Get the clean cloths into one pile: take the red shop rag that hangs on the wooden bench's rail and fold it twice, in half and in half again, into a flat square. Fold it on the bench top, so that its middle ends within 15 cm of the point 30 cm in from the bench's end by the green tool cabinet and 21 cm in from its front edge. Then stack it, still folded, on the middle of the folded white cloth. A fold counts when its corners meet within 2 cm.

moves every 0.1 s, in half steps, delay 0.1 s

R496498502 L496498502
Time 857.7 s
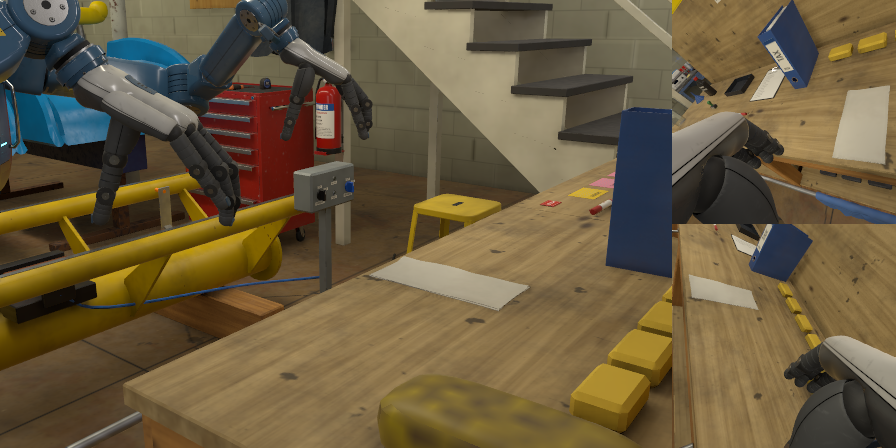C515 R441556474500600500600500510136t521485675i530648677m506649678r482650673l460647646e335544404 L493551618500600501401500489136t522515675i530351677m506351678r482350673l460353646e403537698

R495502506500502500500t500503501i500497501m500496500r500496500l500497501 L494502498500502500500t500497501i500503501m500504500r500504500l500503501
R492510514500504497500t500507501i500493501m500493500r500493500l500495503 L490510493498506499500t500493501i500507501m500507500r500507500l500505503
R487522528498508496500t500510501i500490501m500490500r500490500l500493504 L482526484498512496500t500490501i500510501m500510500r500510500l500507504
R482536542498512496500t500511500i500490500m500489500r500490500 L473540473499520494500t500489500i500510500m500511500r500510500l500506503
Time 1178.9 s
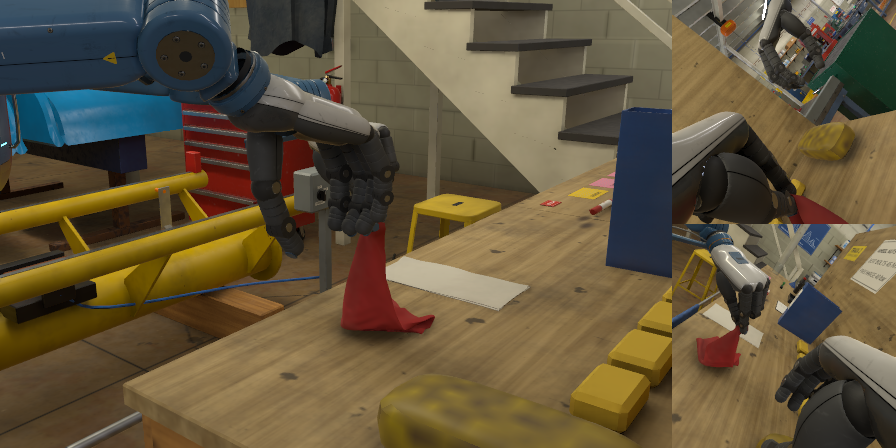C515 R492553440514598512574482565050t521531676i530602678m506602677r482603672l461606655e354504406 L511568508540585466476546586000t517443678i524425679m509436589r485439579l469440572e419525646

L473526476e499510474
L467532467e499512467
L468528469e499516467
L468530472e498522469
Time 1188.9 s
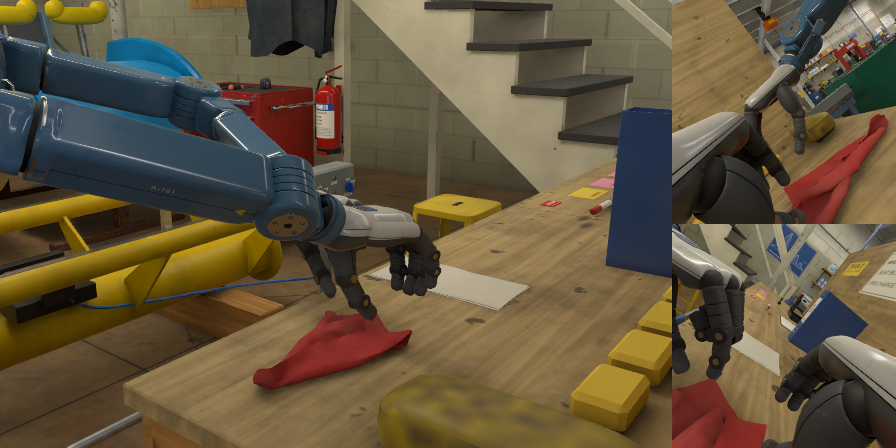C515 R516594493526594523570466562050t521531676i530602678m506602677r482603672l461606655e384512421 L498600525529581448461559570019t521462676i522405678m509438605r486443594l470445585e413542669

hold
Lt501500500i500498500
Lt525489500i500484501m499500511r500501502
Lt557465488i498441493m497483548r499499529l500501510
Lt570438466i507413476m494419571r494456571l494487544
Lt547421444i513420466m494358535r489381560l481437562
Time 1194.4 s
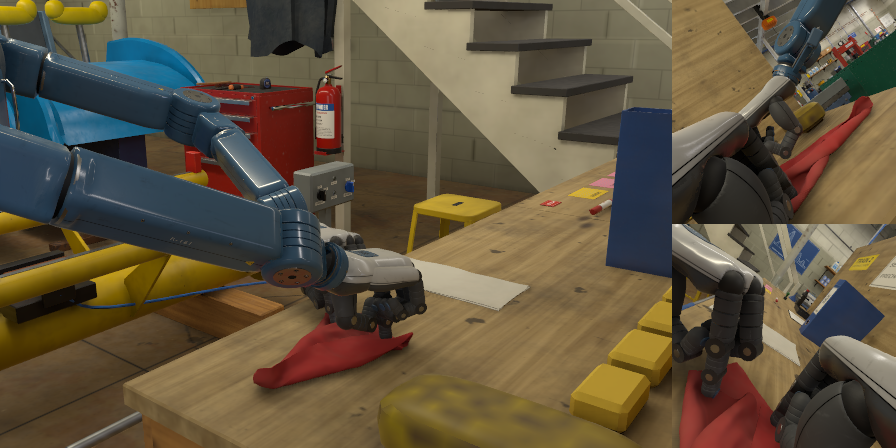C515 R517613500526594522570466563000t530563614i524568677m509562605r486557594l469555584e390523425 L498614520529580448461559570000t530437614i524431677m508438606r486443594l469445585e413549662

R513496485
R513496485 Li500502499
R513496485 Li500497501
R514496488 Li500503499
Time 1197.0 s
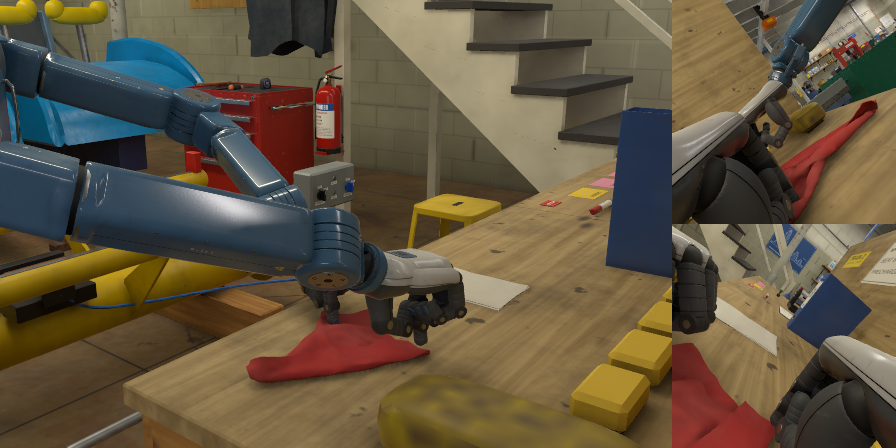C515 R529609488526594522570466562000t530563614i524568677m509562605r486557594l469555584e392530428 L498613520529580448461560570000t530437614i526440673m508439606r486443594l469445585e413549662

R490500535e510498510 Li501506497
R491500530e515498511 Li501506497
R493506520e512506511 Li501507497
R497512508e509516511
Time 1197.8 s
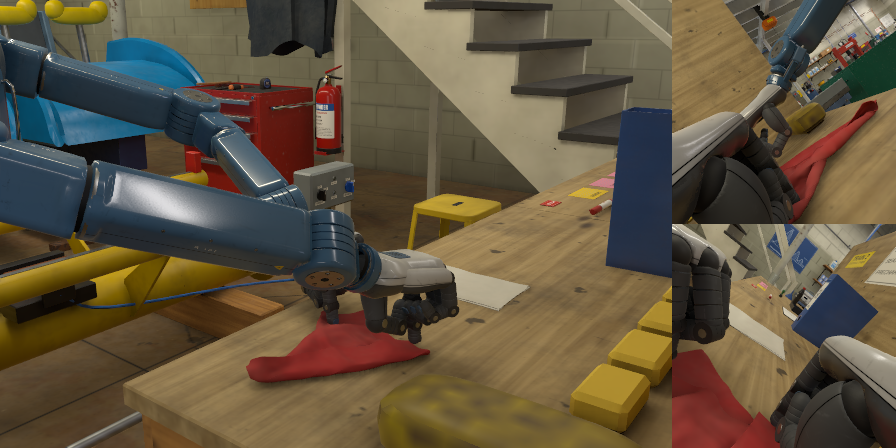C515 R528612494526594522570466562000t530563614i524568677m509562605r486557594l469555584e393530430 L498613520529580448461560570000t530437614i526441673m508439606r486443594l469445585e413549662

R496504502 Li501506497
R497502500
Li501505497
R499500502
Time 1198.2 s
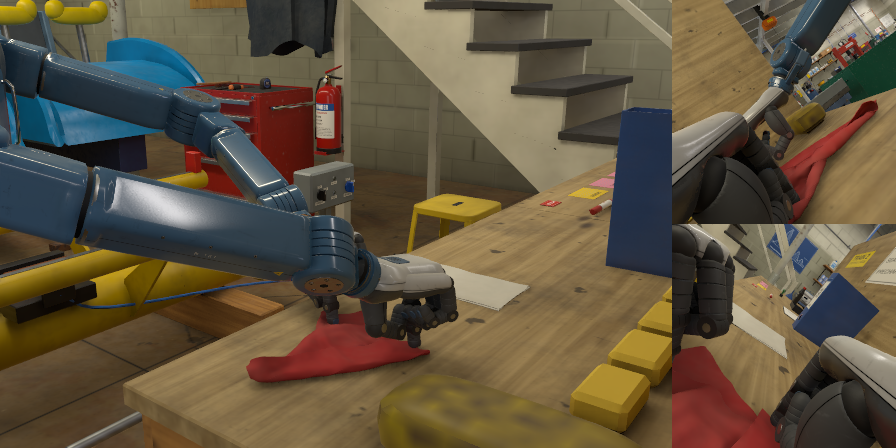C515 R528614494526594522570466562000t530563614i524568677m509562605r486557594l469555584e393531430 L498613520529580448461560570000t530437614i526441673m508439606r486443594l469445585e413549662

R505500494 Li501505498
R511500485
R513500482 Li501506497
R513500482 Li501506497
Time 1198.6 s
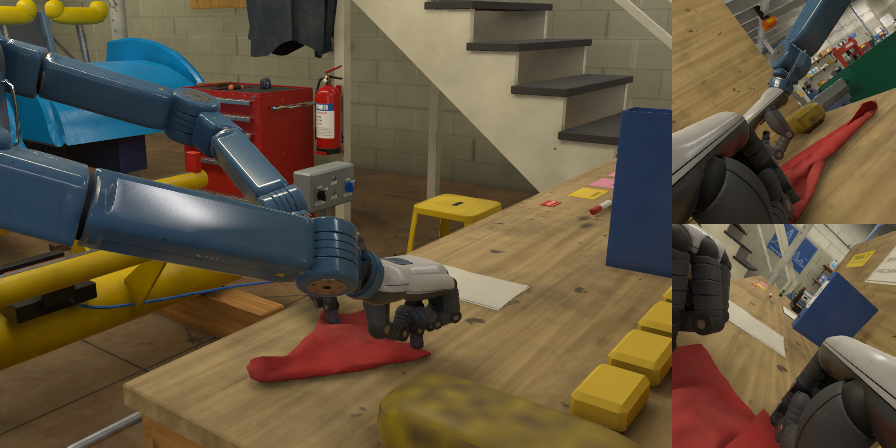C515 R529614493526594522570466562000t530563614i524568677m509562605r486557594l469555584e394532430 L498613520529580448461560570000t530437614i526441673m508439606r486443594l469445585e413549662

R514500481
R513498482
R513498482
R513500482
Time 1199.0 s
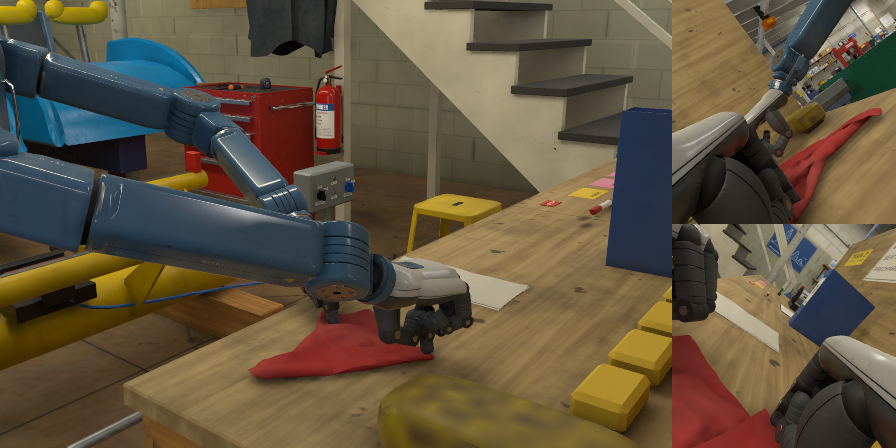C515 R532614488526594523570466563000t530563614i524568677m509562605r486557594l469555584e395534432 L498613520529580448461560570000t530437614i526441673m508439606r486443594l469445585e413549661

R513498482
R513498482 Li501505498
R513500482
R513498482
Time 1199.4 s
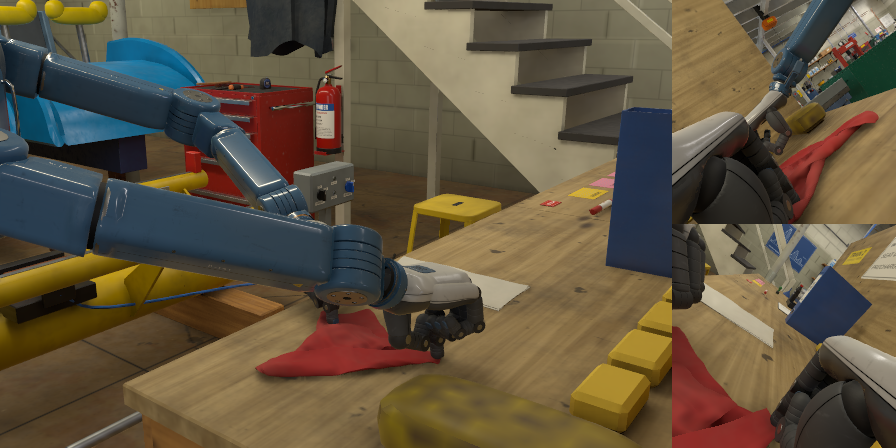C515 R535614484526594523570466563000t530563614i524568677m509562605r486557594l469555584e397535434 L498613520529580448461560570000t530437614i526441673m508439606r486443594l469445585e413549662

R513498482
R513500482 Li500504498
R514500483 Li500503498
R513500485
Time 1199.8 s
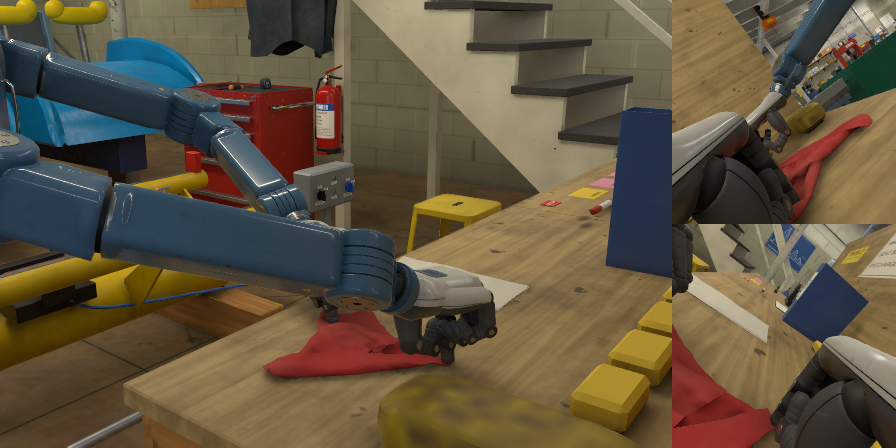C515 R539614480526594523570466563000t530563614i524568677m509562605r486557594l469555584e399537437 L498613520529580448461560570000t530438614i526441673m508439606r486443594l469445585e413549662

R506500492 Li500503499
hold
hold
Li500503498
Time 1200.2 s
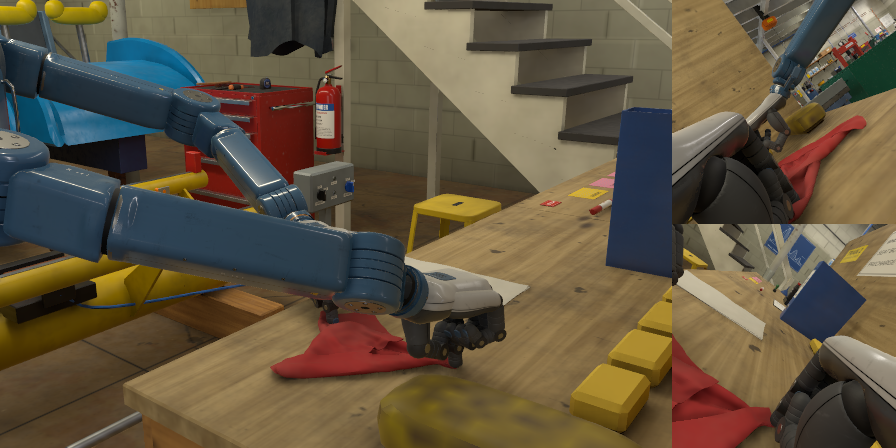C515 R541614478526594523570466563000t530563614i524568677m509562605r486557594l469555584e401538439 L498613520529580448461560570000t530438614i526441674m508439606r486443594l469445585e413549662

Li501504498
R500494500
R500488500 Li500503499
R497484500 Li500504498
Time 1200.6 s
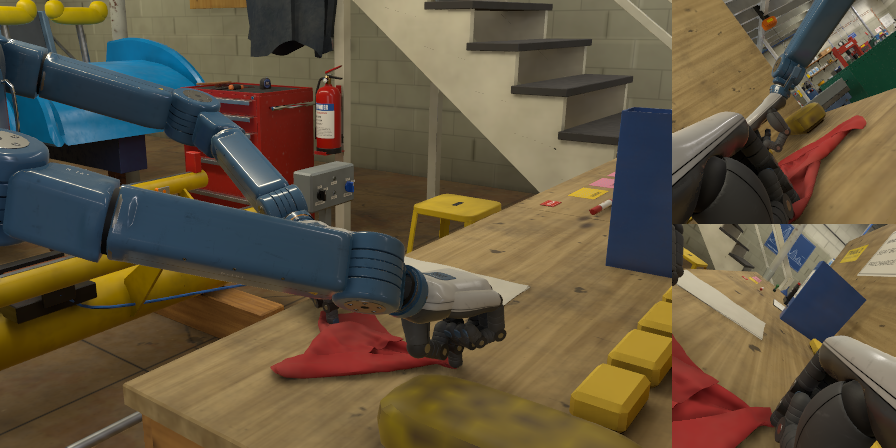C515 R541613478526594522570466562000t530563614i524568677m509562605r486557594l469555584e400538439 L498613520529580448461560570000t530438614i526441673m508439606r486443594l469445585e413549662

R496480502 Li500503499
R493474500 Li500502499
R490468497
R488466496 Li500503498
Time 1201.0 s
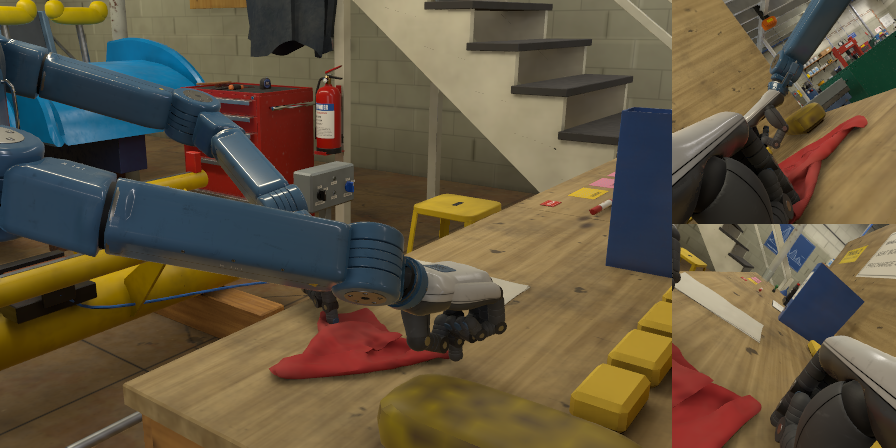C515 R540610477526594522570466562000t530563614i524568677m509562605r486557594l469555584e400536437 L498613520529580448461559570000t530438614i526439674m508439606r486443594l469445585e413549662

R488468496 Li499498500
R488470496 Li499497500
R490472497 Li499496501
R494480498 Li498496501
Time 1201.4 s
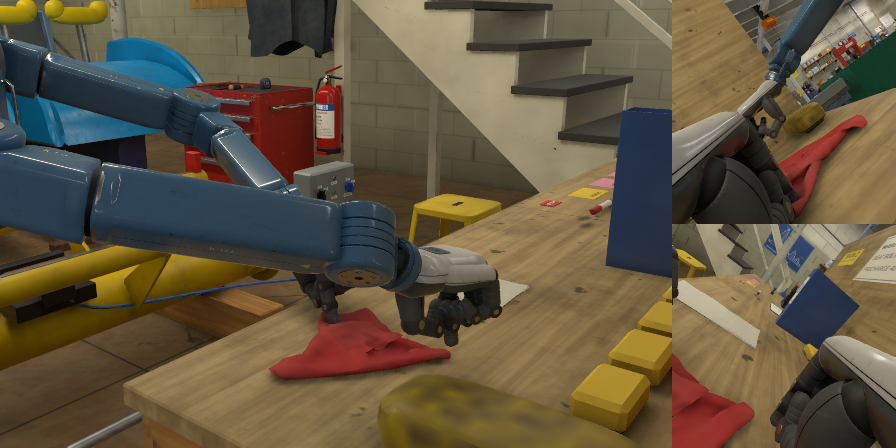C515 R538604476526594522570466562000t530563614i524568677m509562605r486557594l469555584e397532433 L498613520529580448461559570000t529439614i525438675m508439606r486443594l469445585e413549662

Li498496501
Li498495501
Li499498500
R496498502 Li499498500
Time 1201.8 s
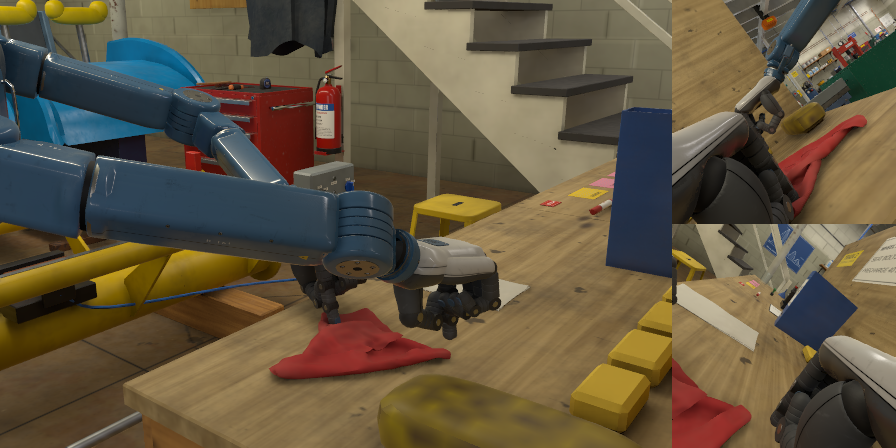C515 R538601476526594522570466562000t530563614i524568677m509562605r486557594l469555584e396531432 L498613520529580448461559570000t530439614i525436675m508439606r486443594l469445585e413549662

Li499497501
R497496500 L496504502
R499492502 L496498502
R498488503 L496486502i498496501
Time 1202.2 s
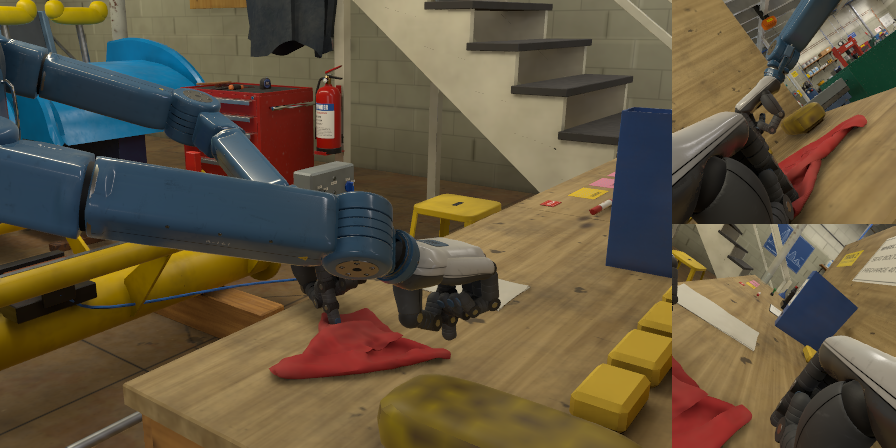C515 R537602476526594522570466562000t530563614i524568677m509562605r486557594l469555584e396531432 L498613520529580448461559570000t530438614i525435676m508439606r486443594l469445585e413549662

R496482502498498499500 L496470502502498501500i498496501
R493474500497492498500 L496456502504494505500i499496501
R491466499495486496500 L496450505509488509500i499497501
R490462497492480497500 L500446507513482512500
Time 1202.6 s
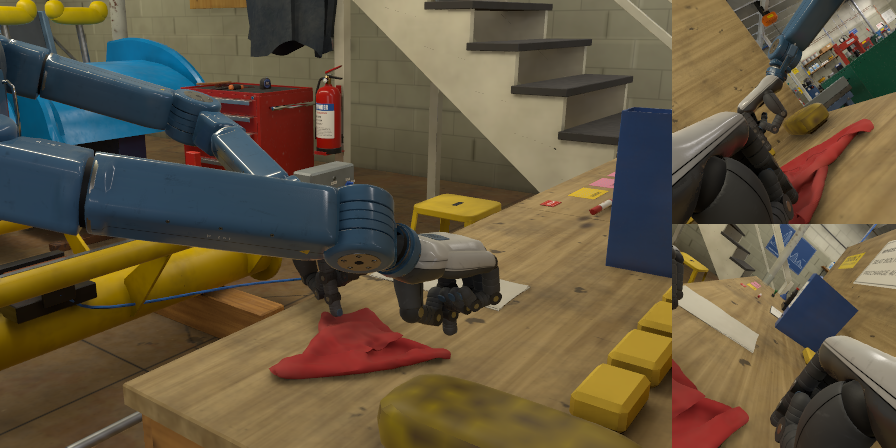C515 R537599475526594522568466565000t530563614i524568677m509562605r486557594l469555584e396530432 L498608521529582450458557570000t530438614i525435676m508439606r486443594l469445585e412550664

R489460495488476496500 L505442511516478516500
R489460495488474496500e529484525 L509442511516478516500
R489462495490474497500 L508446513515478513500i500499500
R491466496491480496500 L505454511513482512500e516460477
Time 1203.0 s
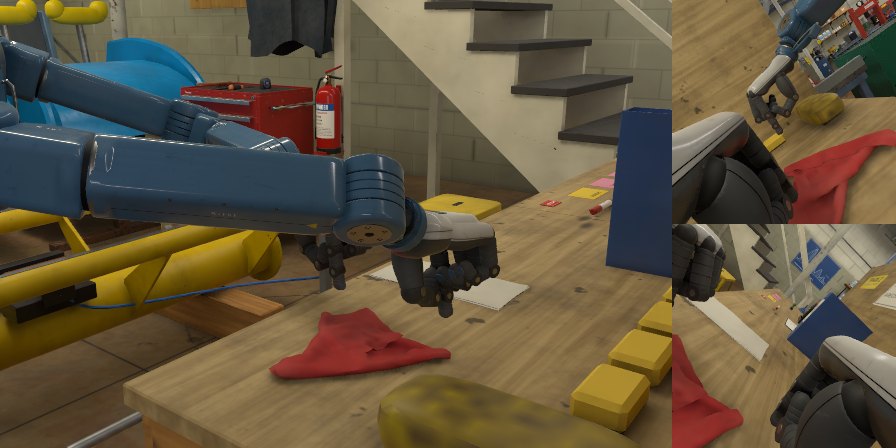C515 R535591474526595519555469577000t530563614i524568677m509562605r486557594l469555584e397527433 L500597524525589463442545568000t530438614i524433677m508439606r486443594l469445585e411554663

R491476499494486498500 L503466507510488510500
R493484500496492499500 L499480504506492505500
R496494502497496500500 L498492503i500498501
hold
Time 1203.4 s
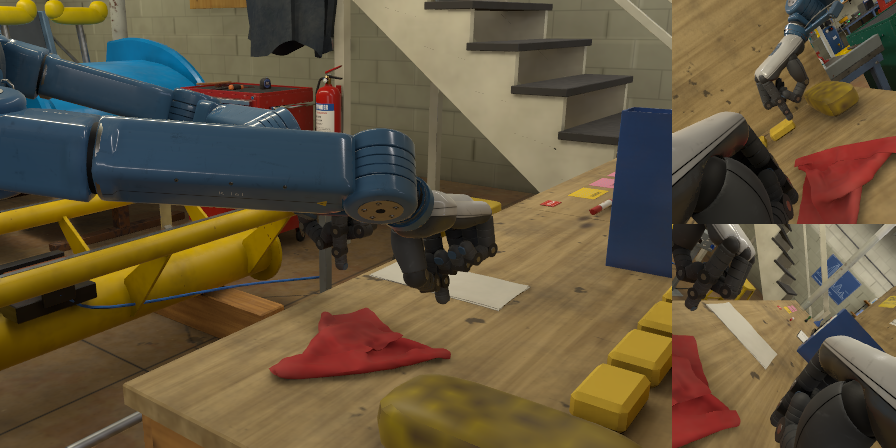C515 R534586473526595518545472585000t530563614i524568677m509562605r486557594l469555584e399525434 L501590526522593472432535564000t530438614i525435676m508439606r486443594l469445585e413548661

hold
Li499498501
hold
hold
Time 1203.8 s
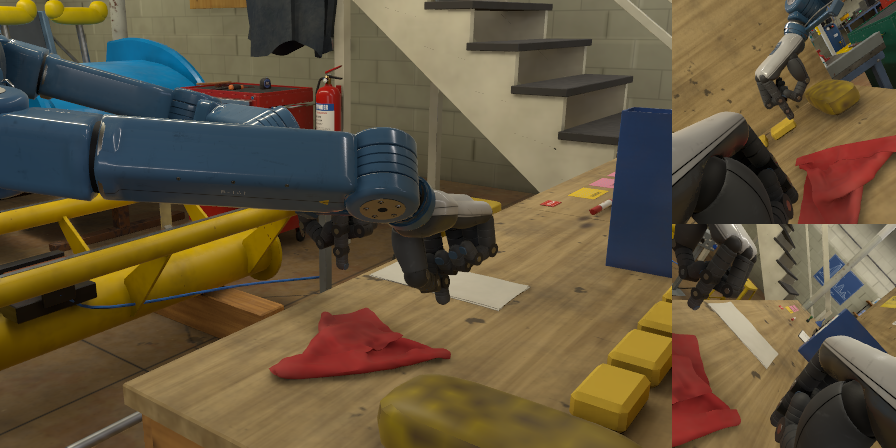C515 R534586473526595517545472585000t530563614i524568677m509562605r486557594l469555584e399525435 L501590526522593472431535564000t530438614i525433677m508439606r486443594l469445585e413547660

L498498499
hold
hold
hold
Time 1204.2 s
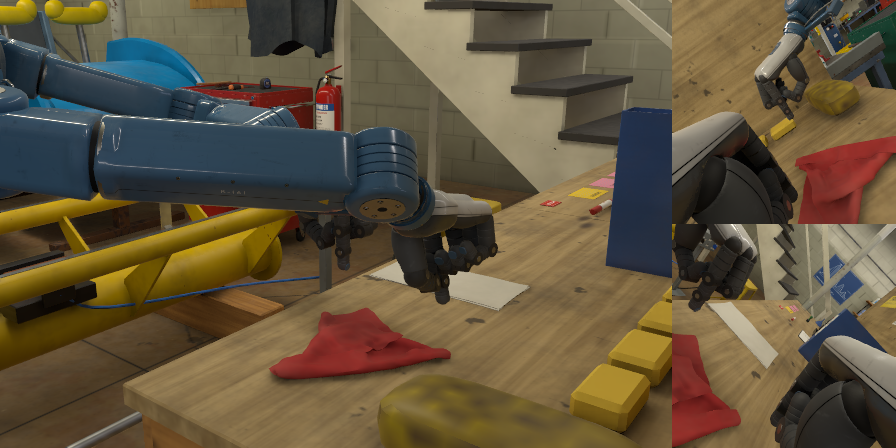C515 R534586473526595517545472585000t530563614i524568677m509562605r486557594l469555584e400525435 L501590525522593472432535564000t530437614i524432677m508439606r486443594l469445585e414547660

Li500499500
Lt500499511i499488503m500500505r500501501
Lt497511541i499469506m499497527r500503518l501502507
Lt494545560i501442504m497467558r498485555l500500537
Lt493571548i504438498m497424563r497444575l495466565
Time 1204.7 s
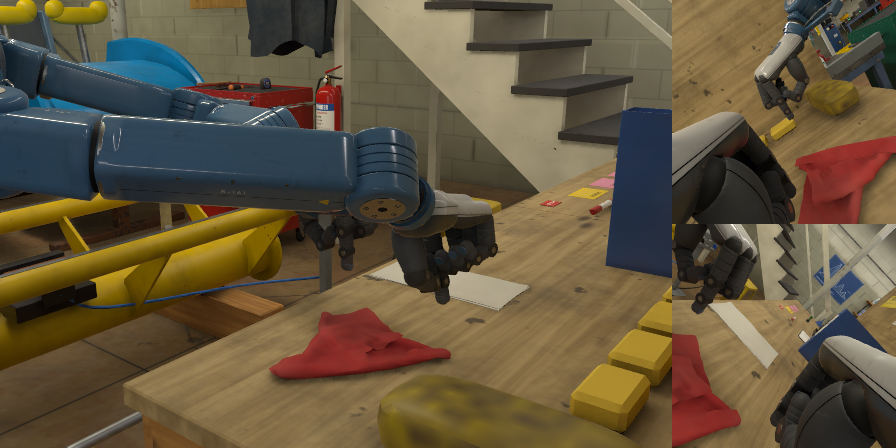C515 R534586473526595517545472585000t530563614i524568677m509562605r486557594l469555584e400525435 L501590525522593472432535564000t529437629i523419680m508439615r486445598l469446587e414547660

Lt495562521i506460496m498427541r497411557l489418555
L496496502t498536501i505475495m500452513r498424522l492413522
Lt499515497m501477500l497448497
Lm500488500r500486498l501482493
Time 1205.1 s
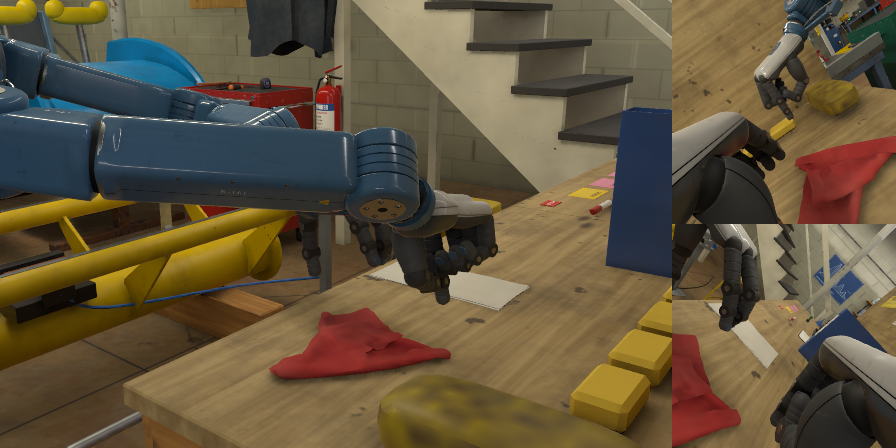C515 R534586473526595517545472585000t530563614i524568677m509562605r486557594l469555584e400525435 L501590525522593472432535564127t522509677i529358679m505363678r482364675l460375654e414547660

Ll501494497
Ri500501500 Lm500498500l500495497
Rt500500511i499512504m500500506r500500501 Ll500497499
Rt497488542i496539507m499506530r500497518l501498508
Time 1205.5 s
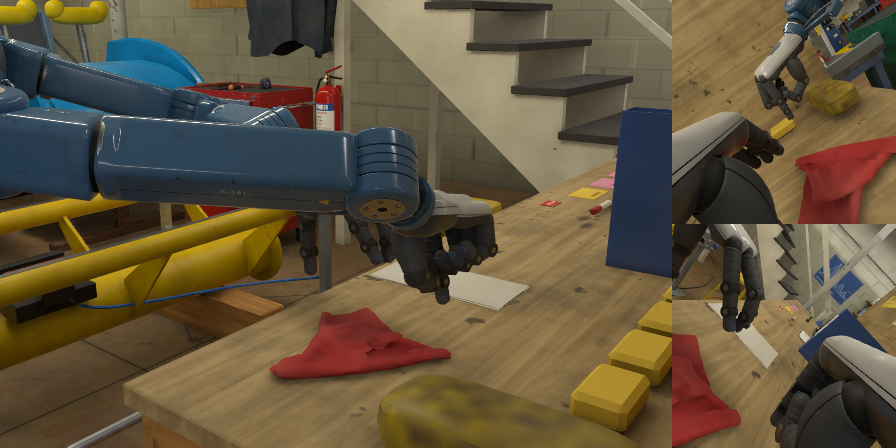C515 R534586473526595517545472585000t530563614i524568677m509562605r486557594l469555584e400525435 L501590525522593472432535564136t521516675i530352677m505351678r482350673l460356647e413547660

Rt493455561i502564504m497537560r498514554l500501538
Rt493429548i505563499m497572562r496566576l496535565 Ll500499499
Rt495438521i506540496m499570539r497590557l490584554 Ll500499499
Ri504520496m501545511r499577522l492587522
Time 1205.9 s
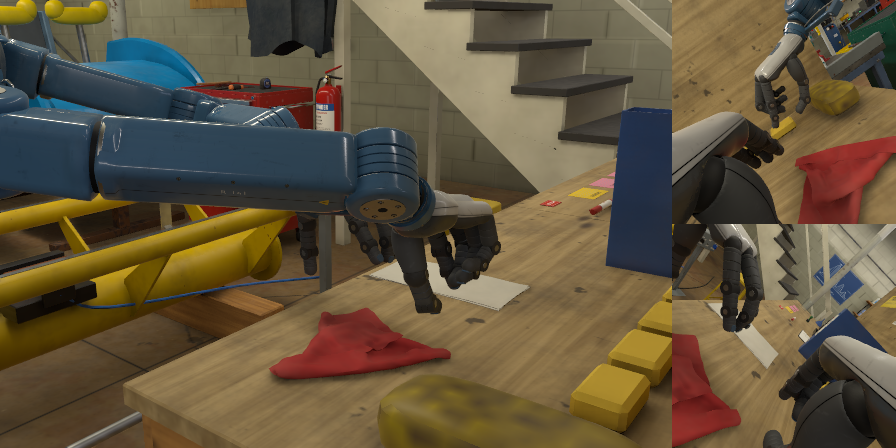C515 R534586473526595518545472585066t524523675i525623683m505596666r484572651l468557626e400525435 L501590525522593472432535564136t521516675i530352677m506351678r482350673l460354646e413547660

Rt499486498i502512497m500521500r501529500l498551497
Rt500493499m500513500r500511498l500516494
Rt500496499l500508496
Rl499506497
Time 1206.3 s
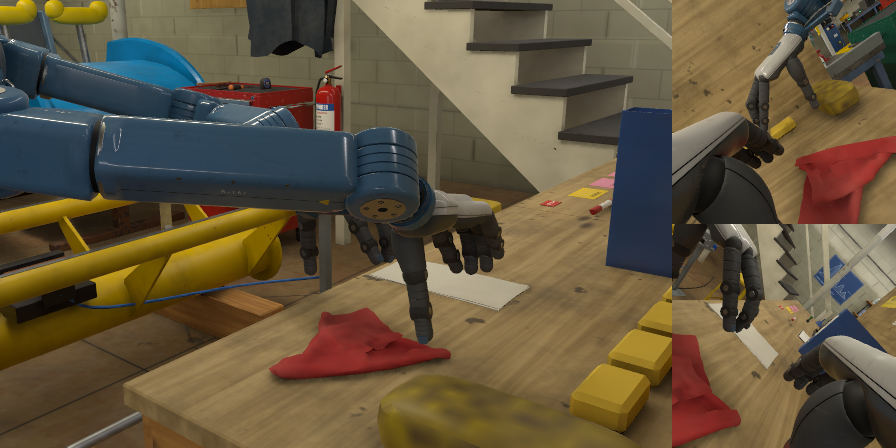C515 R534586473526595518545472585136t522486676i529647677m506646678r483644673l461641649e400525435 L501590525522593472432535564136t521516675i530352677m506351678r482350673l460353646e413547660

Rl500504498
Rt500505501i500496501m500499499l500501500 Lt500494501i500501500m500501500r500501500
Rt500509501i500492501m500496499r500496500l500497502 Lt500491502i500505501m500504500r500504500l500503502
R496496502500498500500t500511501i500489501m500493500r500493500l500495503 L499498502502498501500t500488501i500507501m500508500r500508500l500505503
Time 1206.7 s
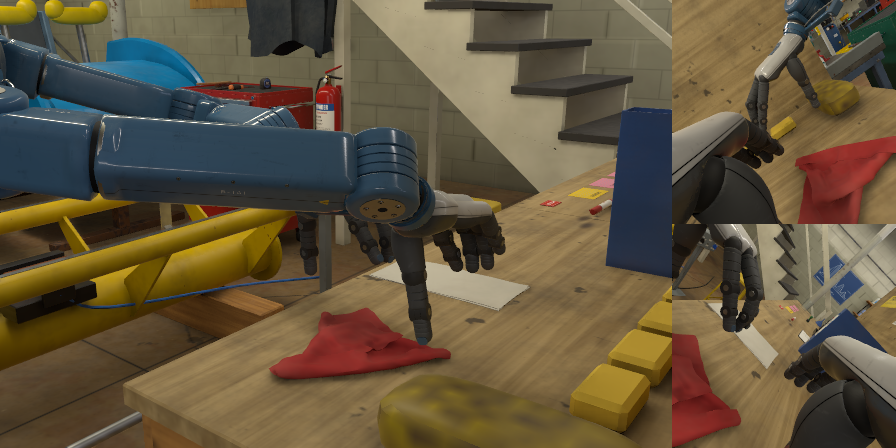C515 R534586473526595517545472585136t522485675i529648677m506649678r482649673l460647646e400525435 L501590525522593472432535564136t521515675i530353677m506351678r482350673l460353646e414547660

R496498505498494499500t500511500i500489500m500491500r500490500l500493504 L499500502503496502500t500489500i500506499m500510500r500510500l500507504
R498500506496492499500t500510500i500490500m500489500r500490500l501493503 L500502500503496502500t500489500i500503498m500511500r500510500l500506503
R498502506494492498500t500510500i500490500m500489500r500489500l501493503 L502504501502496504500t500490500m500511500r500510500
R496500505495492496500t499510500i500490500m500489500r500489500l500493503 L503504502504494505500t500489500i500503499m500511500r500511500l501504502
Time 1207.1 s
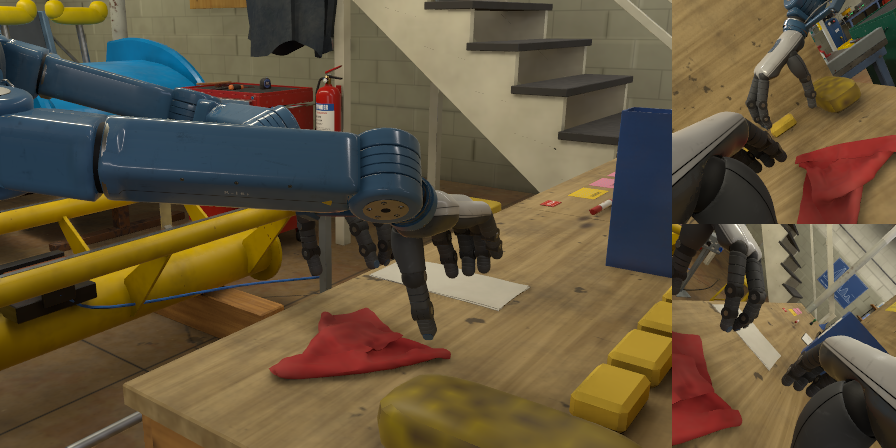C515 R534587473525595517541473587115t522500676i529633678m506638677r482639673l460639650e401525436 L501591525521594474430533563115t522500677i529365679m506362678r482361673l460360650e414547659

R495500506497490498500t500511500i500489500m500489500r500489500 L502502501505494504500t500489500i500507500m500511500r500511500l501504502
R495500506496490499500t500511500i500489500m500489500r500489500l500494503 L501502498505494504500t500489500i500510500m500510500r500511500l500504502
R496502509496490499500t500512500i500489500m500489500r500489500l501493502 L501502498503494502500t500489500i500511500m500511500r500511500l500506502
R497502508494490498500t500510500i501489500m500489500r500489500l501491502 L502502501503494502500t500491500i500510500m500511500r500511500l500507503
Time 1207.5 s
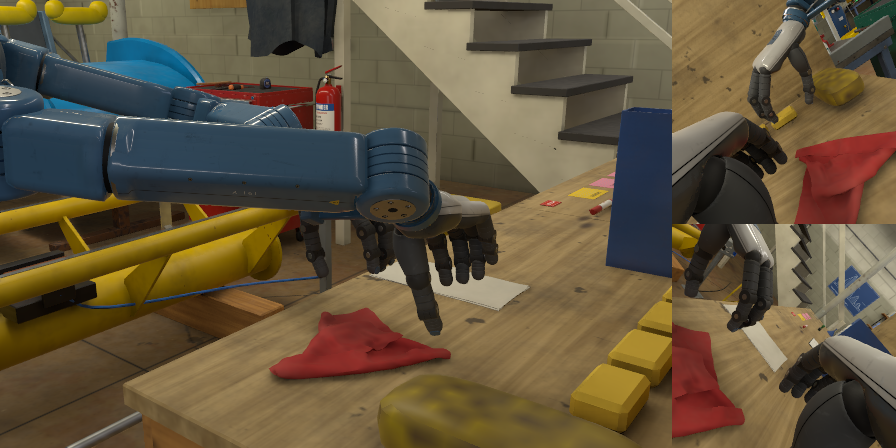C515 R534588474526595516535475591088t522513676i529619678m506624678r482625673l460632653e403525438 L502593525519596478426529561091t522486677i529372678m506376678r482375673l461365652e415546656

R497502508494490498500t500510500i501489500m500489500r500490500l500491501 L503504502505494504500t500491500i500510500m500511500r500511500l500508502
R497500508497490498500t500509500i500489500m499489500r500490500l499494499 L502504501505494504500t500492500i500511500m500511500r500511500l500508502
R495500506496490499500t500508500i500489500m499489500r500489500 L500502500505494504500t500499500i500511500m500505500r500505500l500509501
R495502506494490498500t500508500i500495500m500489500r500489500l499496499 L503502500505494504500t500499500i500505500m500505500r500505500l500510500
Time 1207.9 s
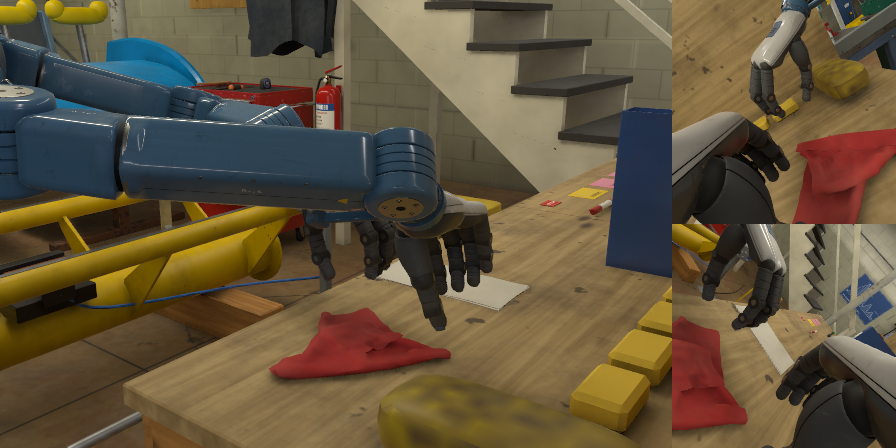C515 R534589475526595515527478594061t521525676i530605678m506610678r483611673l462618656e405526441 L503594525517597481422525558066t521475677i529386678m506390678r483389673l461375655e415545652

R495500506494490498500t500508500i500495500m500495500r500495500l500493500 L503502500505496504500t500499500i501505500l500510500
R495502506496492499500t500502500m501500500r500495500l500491500 L502504501503496502500t500499500i500501500m500501500l500510500
R497502508496490499500t500498500i500499500m500500501r500499500l500496500 L502504501503494502500t500501500i500501500l500501500
R497502508496490499500t500499500i500499500m500496500r500496500l500501500 L502504501504494505500t500499500i500502500m500501500l500501500
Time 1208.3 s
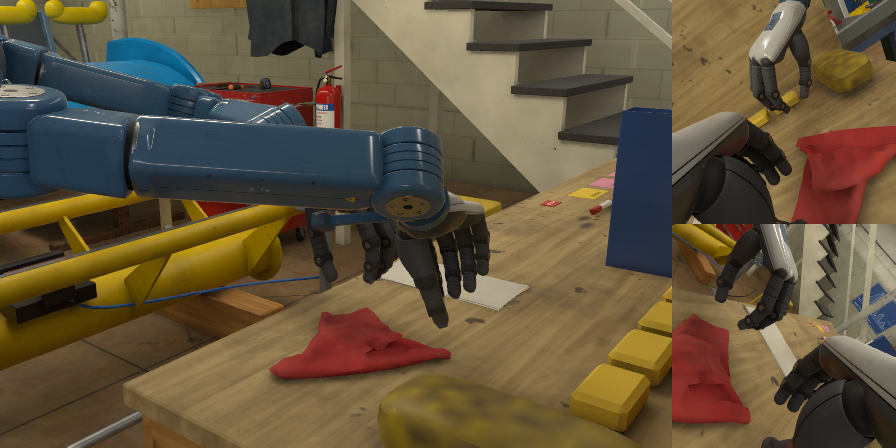C515 R534590476526595513520481596044t521534677i530598678m506601678r483601673l461610655e407526443 L504595525514598485419520556059t522474677i530393678m506394678r483394673l461388655e416544649

R495500506495490496500t500503500l500499500 L501504498504494505500t500495500i500504500l500502500
R495500506495490496500t501508499i500495499m500499499l500495500 L500502500505494504500t499500500i500501500m499500500l500499500
R495502506496492499500t500499500i500501500m500499500l500497500 L502502501505494504500t500499500i500501500m499500500l500502500
R496502509496492499500t500501500i500501500l500500499 L503502500503494502500t500501500i500499500
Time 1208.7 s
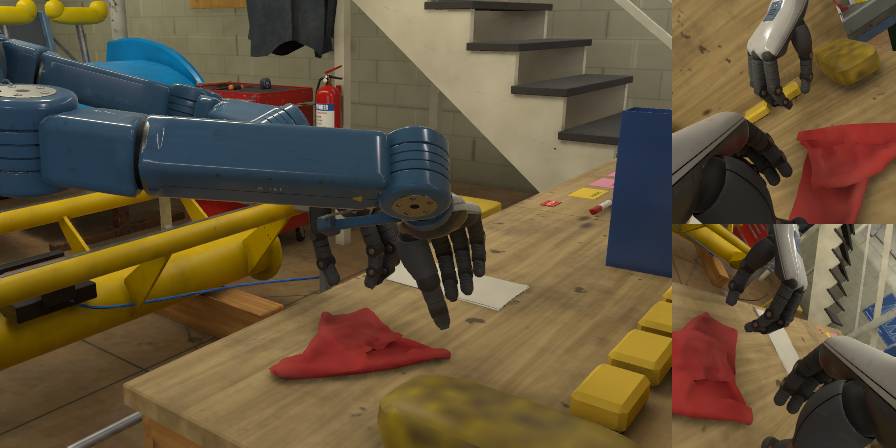C515 R534591477527595513512484598040t522535676i530596678m506598678r483598673l461607655e409526446 L505597525511599488416516552055t521471677i530396678m506395678r483394673l461390655e416543645

R494502508494490498500t500505499i500499500m500498500l500498500 L502504501503494502500e504486474
R495502506494490498500t500499500i500501500m500500501l500500499 L502504501505494504500m501500500e504478474
R495500506496490499500t500499500m500501500r500501500l500495500 L503500500505494504500
R495500506496490499500m499500500 L501502498505494504500e502480470
